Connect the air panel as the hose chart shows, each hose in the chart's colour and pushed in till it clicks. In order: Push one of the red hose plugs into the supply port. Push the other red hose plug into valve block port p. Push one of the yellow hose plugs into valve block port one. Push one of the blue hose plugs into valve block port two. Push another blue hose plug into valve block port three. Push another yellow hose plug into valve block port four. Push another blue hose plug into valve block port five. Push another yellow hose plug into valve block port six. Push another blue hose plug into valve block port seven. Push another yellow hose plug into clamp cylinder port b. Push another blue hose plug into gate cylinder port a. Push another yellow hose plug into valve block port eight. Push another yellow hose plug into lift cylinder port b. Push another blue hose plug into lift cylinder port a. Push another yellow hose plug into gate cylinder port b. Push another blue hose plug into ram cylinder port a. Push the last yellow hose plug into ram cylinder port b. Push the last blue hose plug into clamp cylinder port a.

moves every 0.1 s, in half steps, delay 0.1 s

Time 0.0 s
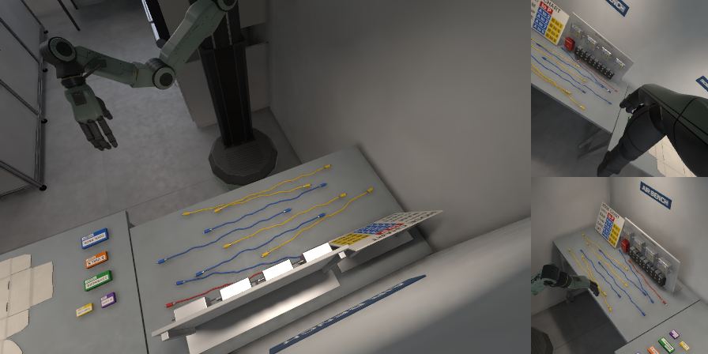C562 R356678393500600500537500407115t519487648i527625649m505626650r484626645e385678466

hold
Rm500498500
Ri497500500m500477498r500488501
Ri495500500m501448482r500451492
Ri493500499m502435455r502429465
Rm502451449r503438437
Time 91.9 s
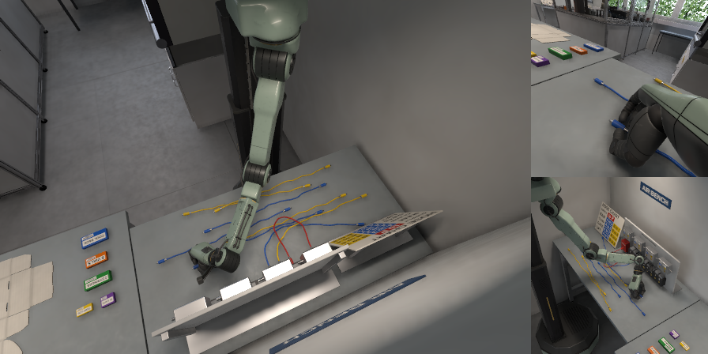C562 R424781294472591470435505575006t522539629i524574631m508553589r487548580e488718372

hold
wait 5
Rt500503500i500496500
Rt500505500i500495500
Ri500495500
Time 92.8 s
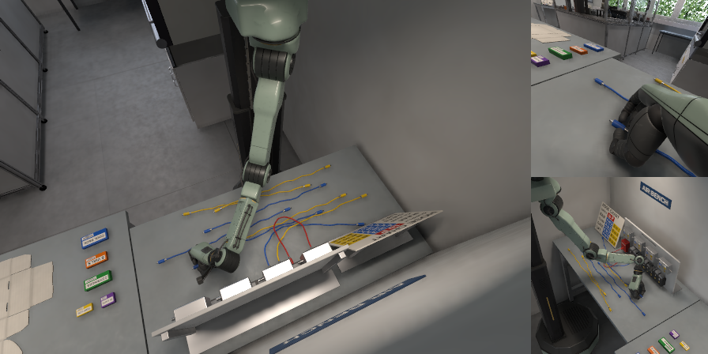C562 R424781294472591470435505575003t522540629i524572631m508553589r487548580e488718372

Rt500499500i500499500
Rt502506496i502492495m500499499r500500498
Rt502515491i503484490m500500496r500500496
Rt503522487i504480487
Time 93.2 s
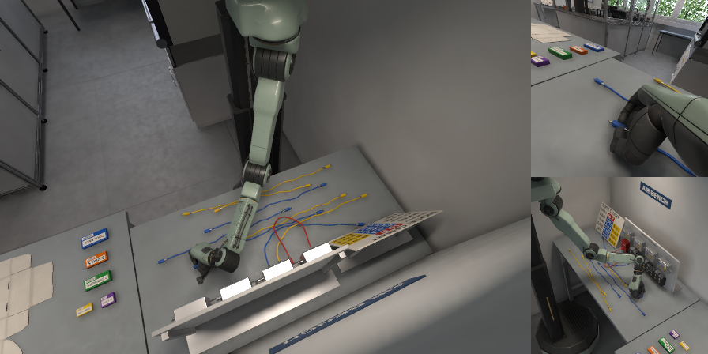C562 R424781294472591470435505575000t522542628i525569630m508553589r487548579e488718372

Rm500500496r500500496
R502486502500494498500t502518491i503484491m500500496r500500497
R502462502498484498500t501513494i502487493m500500496r500500497
R511448504498476498500t501508496i501491495m500500496r500501497
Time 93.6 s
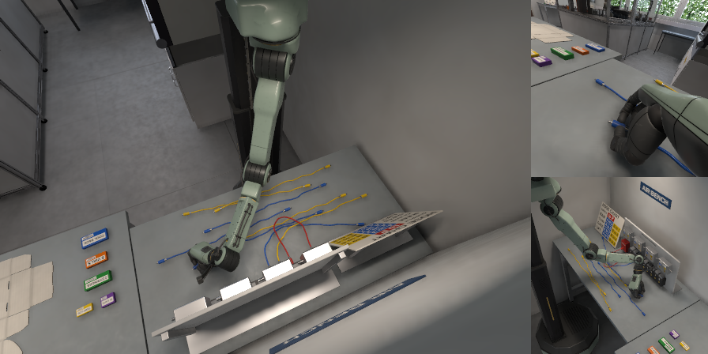C562 R425779294474591469432506573000t523544628i526569630m508553583r487548574e488719373

R527444504497470496500t501509495i500490494m500500496r500501497
R545454503497466496500t502512494i502487493r500501497
R559470502499464496500t502514493i503485492m500500497r500501497
R567488501499464496500t503516491i504484490m500501497r500501497
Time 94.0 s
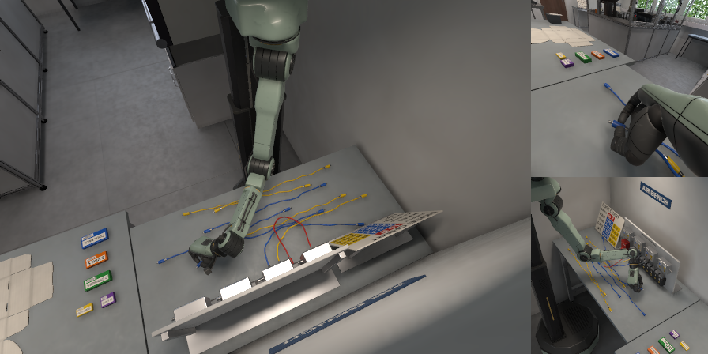C562 R432768294484591462417509555000t522544628i524569630m508553579r487549570e491724383

R571502502497466496500t503518489i504482488r500501498
R572508504497466494500t503521488i504480487r500502499
R570504505497468494500
R570498505497468494500t504522487i505478486
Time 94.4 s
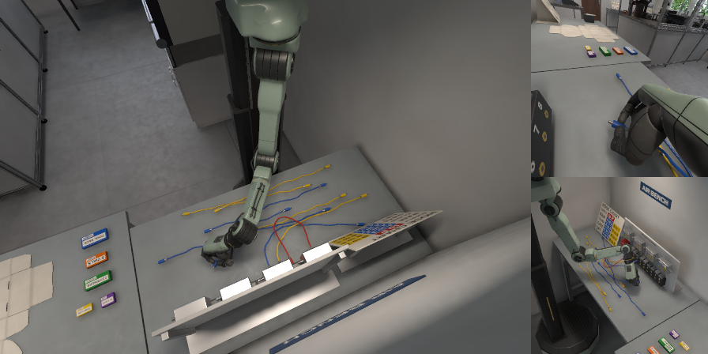C562 R449768295498591459406512531000t522544628i525569631m508554576r486551568e496729394

R568492507497466496500
R566488507497466496500t503519489i504480487r500500499
R564488508499466494500t504522487i505478485
R567486511499464494500
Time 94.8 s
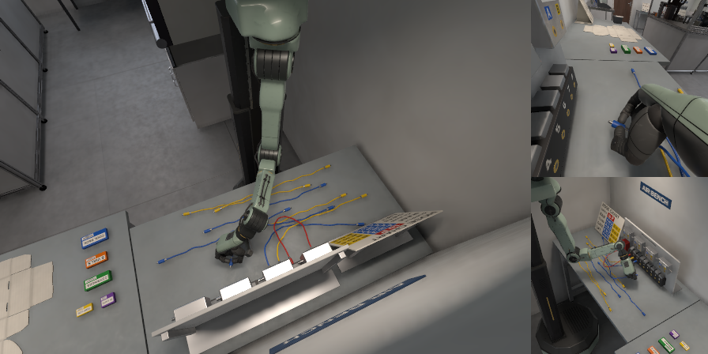C562 R464766296511590459401515507000t522544628i524568631m508554576r487552567e500732404

R571482514497464494500
R569484513497466494500t503520489i504480487m500500499
R562490506497466494500t504522487i505478485
R549504488499466494500
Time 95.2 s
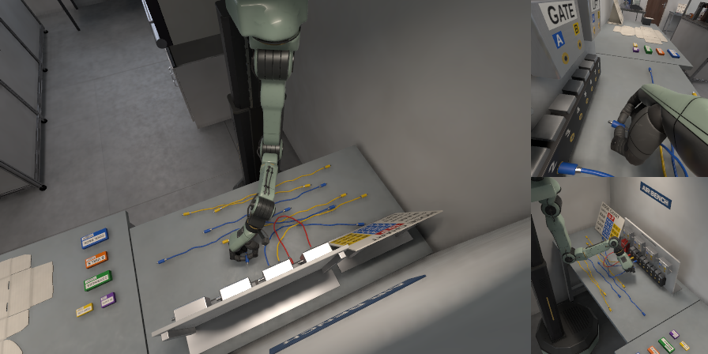C562 R480762299524589462404518480000t522544628i525568631m508554576r487552567e502733412

R535524466499466494500
R520526462497474494500
R507514481
hold
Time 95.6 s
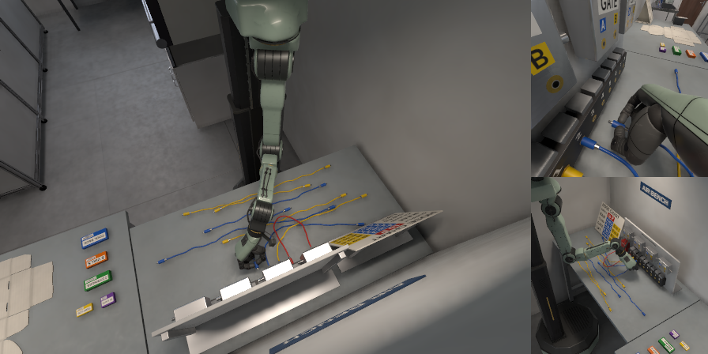C562 R487766293535588467411521460000t522544628i524568631m508554575r487552567e502733411

R498498502500500500500t503520488i504480486
Rt503516491i504483489m500501499
Rt502512494i503487492m500501498r500501499
Rt502509496i502489494m500501499
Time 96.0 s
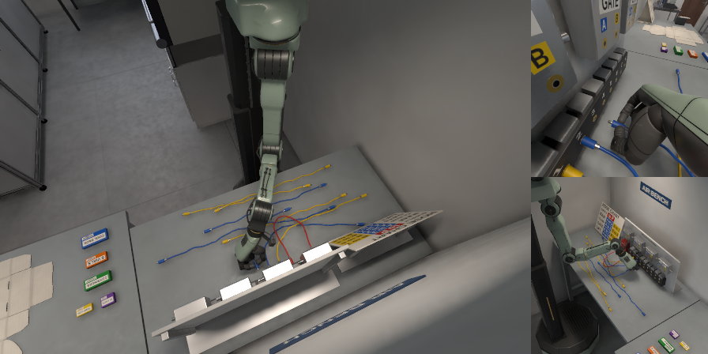C562 R487766294535588468411521459000t522544628i524568631m508554575r487552567e501733411

hold
R500500500t501510495m500499501r500499501
hold
hold
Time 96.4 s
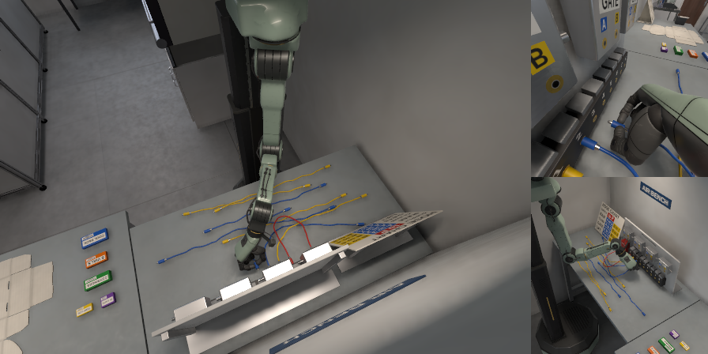C562 R487766294535588468411521459000t522544629i525568631m508554574r487552566e501733411

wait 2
R500500500
hold
R504508487
R511520472
R513520469
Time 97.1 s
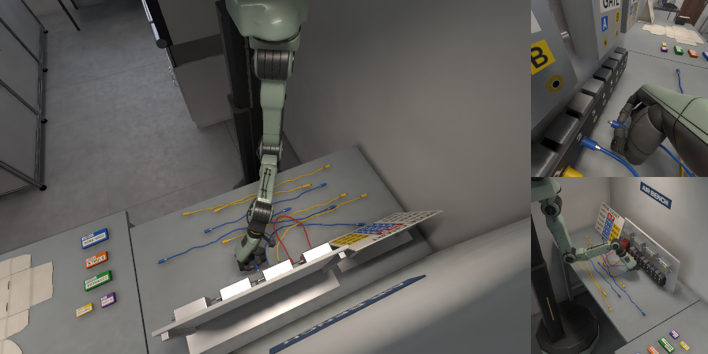C562 R488767292535588467411521459000t522544629i525568631m508554575r487552567e501733410

R510510476t502511494i501488493m500500501
R505502483t502513493i502486492
R504500489t502510495i502489494
R506498489
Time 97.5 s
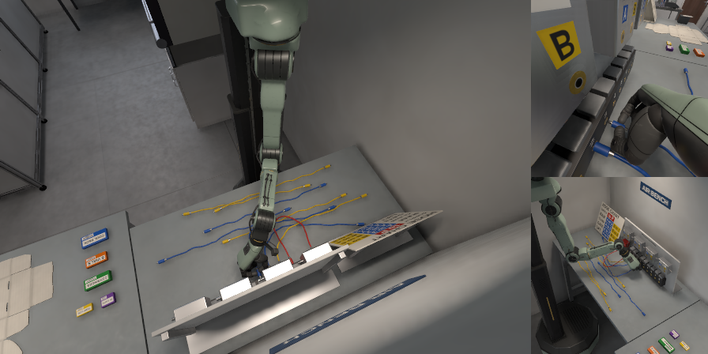C562 R490770287535588468411521459000t522544629i524568631m508554575r487552567e502732405

R506498489
R506494489t503511494i502488492
R508492487t504514493i503485491
R508488488t504516492i503483490
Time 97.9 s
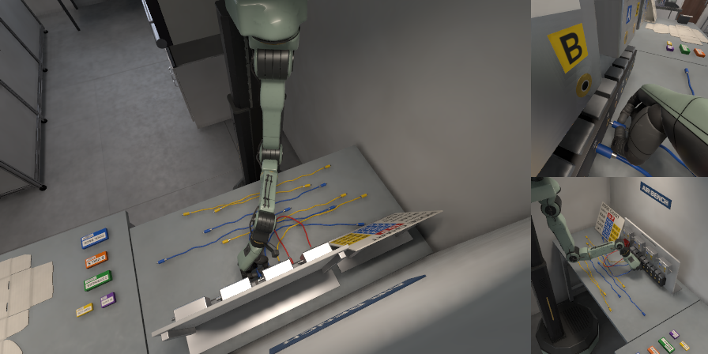C562 R490770286535588468411521460000t521544628i524568631m508554575r487552567e502732404

R510486488t505518490i504481488
R511488490t505520489i504479486
Rt506521487i503477484
Ri504478484
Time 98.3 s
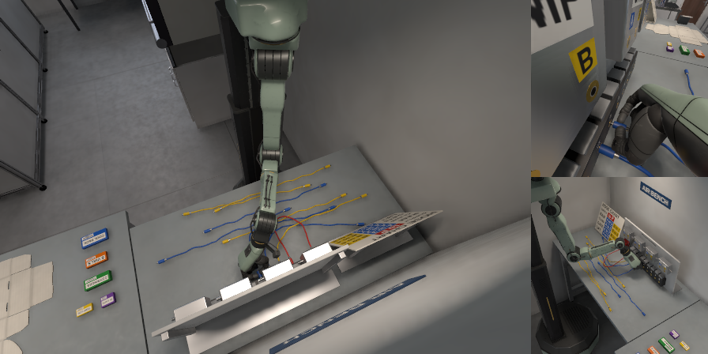C562 R491768285535588468411521460000t520544629i525569632m508554575r487552567e502732403

hold
hold
R510492488
R516490485
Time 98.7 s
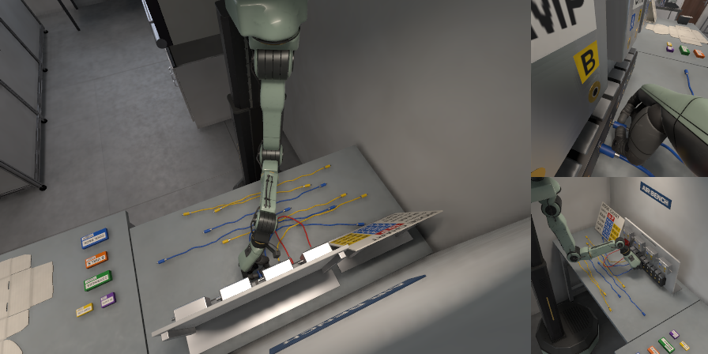C562 R491768285535588468411521460000t520545628i524569632m508554575r487552567e502732403

R519492481
R519492479t505521487i505477485
R517492479
R515488483
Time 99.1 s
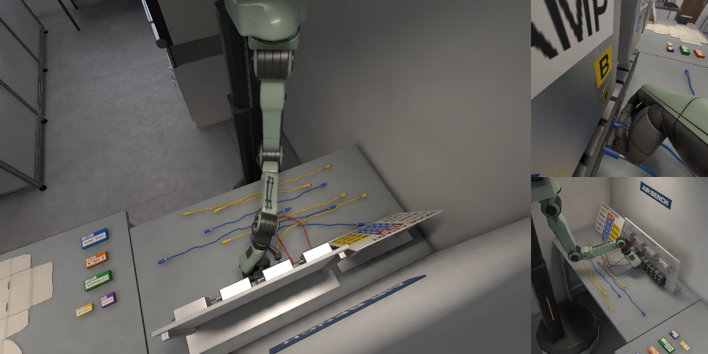C562 R492768284535588468410521461000t520545628i524569632m508554575r487552567e502731401

R512490488
R506494497
R500494502
R499494506
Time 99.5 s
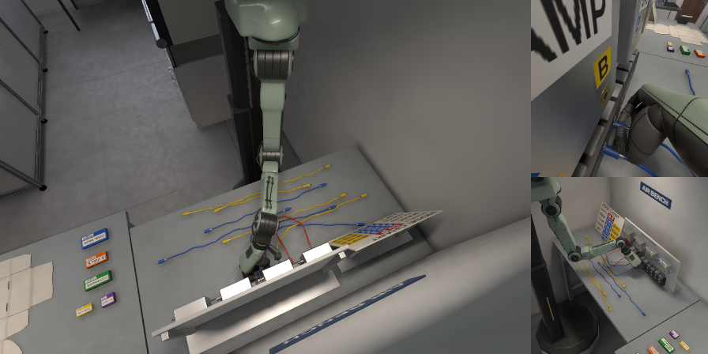C562 R492768284535588468411521460000t520545628i524569632m508554575r487552567e502731402

R499496506498498500500
hold
hold
Rt504519488i505479486
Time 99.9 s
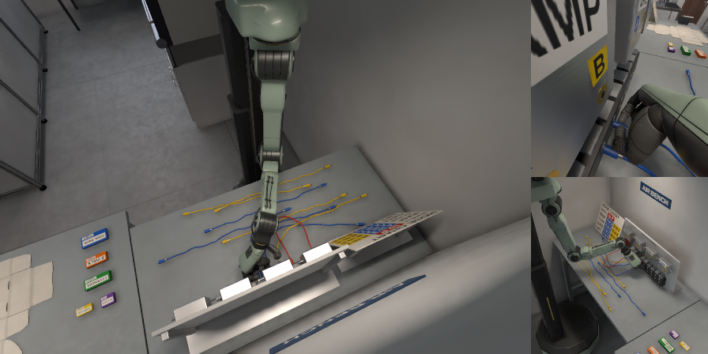C562 R492768284535588468411521460000t521545629i524569632m508554575r487552567e502732402

Rt502509495i502490494
Rt500499500i500500501
Ri500501500
R501496504t500499500
Rt500499500i500501499
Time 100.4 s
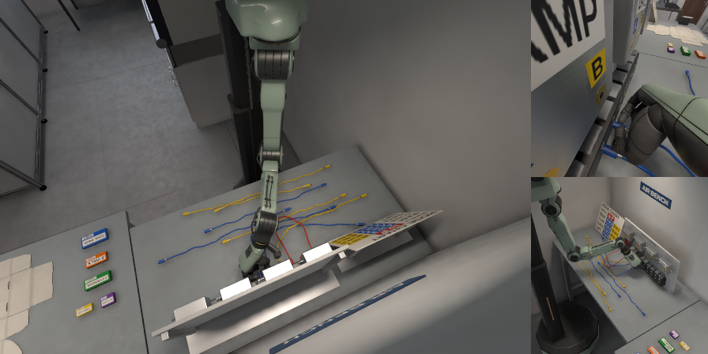C562 R492767284535588467411521459000t521544629i524571633m508554575r487552567e502732403

Rt500497500i500501499
Rt500495500i499505499m500499502r500499502
Ri500504498m500499507r500498506
Rt501497500i500502499m500498509r500497509
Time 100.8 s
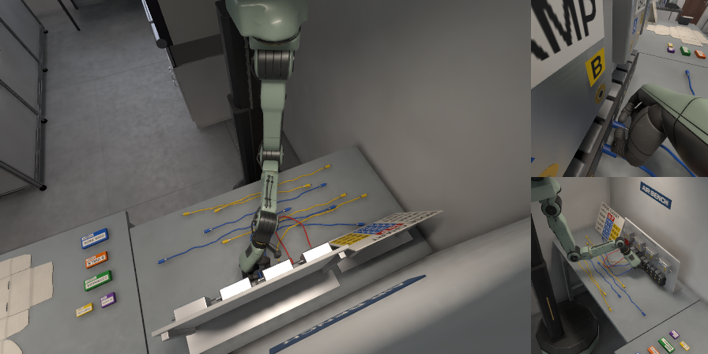C562 R492767284535588467411521459004t521541629i524574632m508553577r487551568e502732403

Rt501499500i500499499m500499509r500497508
R495490505m500500507r500499506
R489478510m500501505r500500504
R484470523m500500503
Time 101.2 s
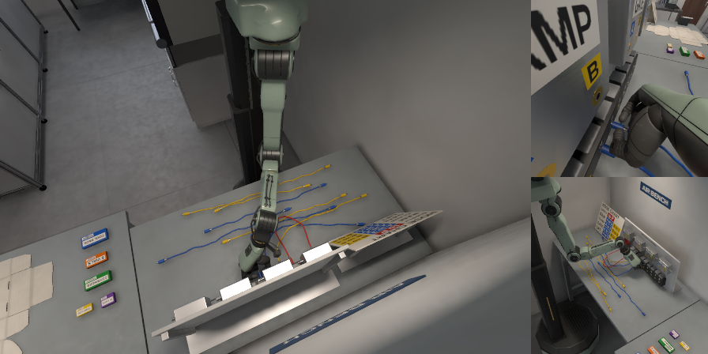C562 R491766285535588467411521459005t522539629i524574631m508552587r487548578e502732403

R478468538m500500502
R472472551500502500500
R466480562500504500500
R466490554502516502500
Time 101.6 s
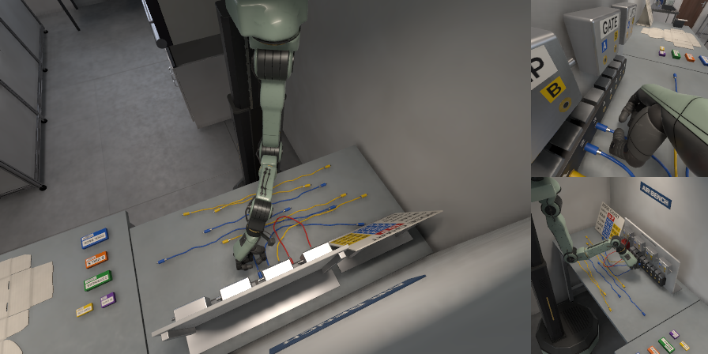C562 R486759294535588467411521460005t522539629i524574631m508552590r487548579e501733409

R472498537503530504500
R474506527503536504500
R473508523503538506500
R471510523503540506500
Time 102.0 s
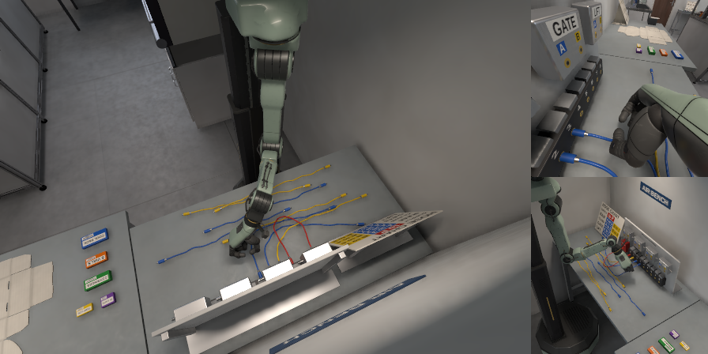C562 R479759303525589461404519481005t522539629i524574631m508552590r487548579e502734415

R472510525505540505500
R471510523505538503500
R471510521503538504500
R475510520503538506500
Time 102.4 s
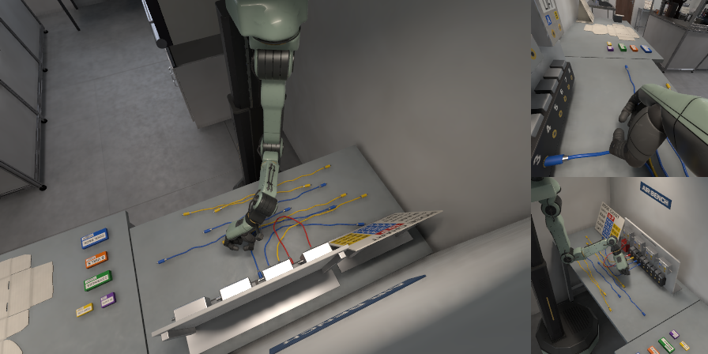C562 R471761308510590458402516511005t522539629i524574631m508552590r487548579e502734414

R477508518503538506500
R479510518503538506500
R478510516505538505500
R478510516505538503500
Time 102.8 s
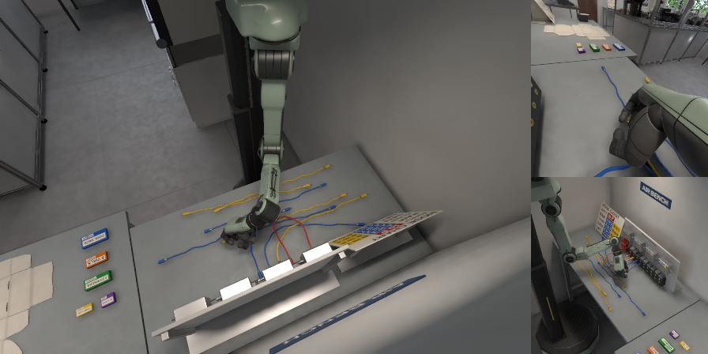C562 R465764312494591459409512539005t522539629i524574631m508552590r487548579e502733411

R478514516503538504500
R475522518503538506500
R473530521505538503500
R476534516503538504500
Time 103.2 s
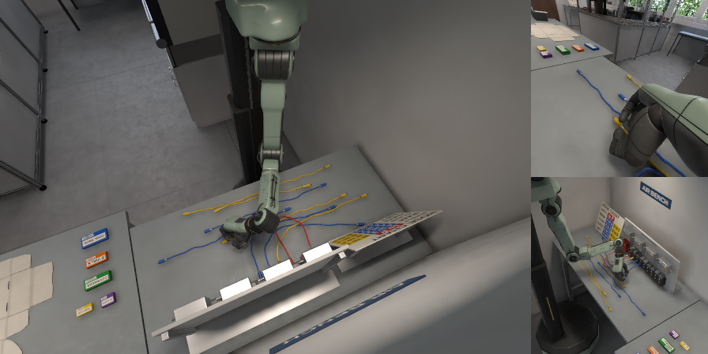C562 R459768317480591465424508564005t522539629i524574631m508552590r487548579e502732405

R483536509503538506500
R493524505503526504500
R498508502
hold
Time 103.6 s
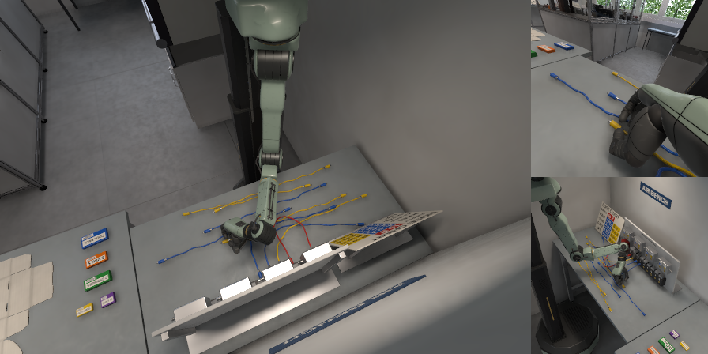C562 R456774319470591472440505580005t522539629i524574631m508552590r487548579e501731398

hold
hold
hold
R488514504500508500500
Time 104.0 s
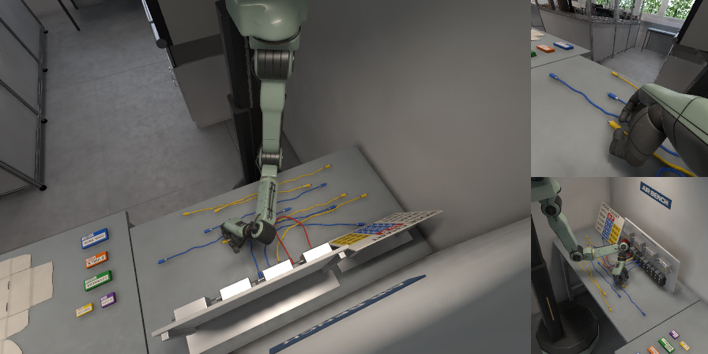C562 R456774319470591472440505580005t522539629i524574631m508552590r487548579e501730398

R477526508500514500500
R483528505
R494524503
R500518502
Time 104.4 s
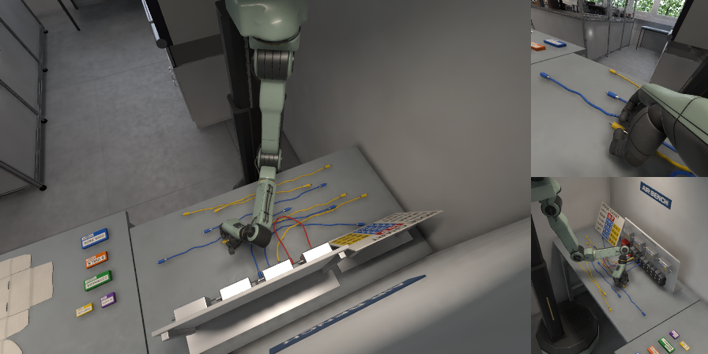C562 R452779320468591474445505584005t522539629i524574631m508552590r487548579e500730397

R500514502
R500508500
Ri500499500
hold
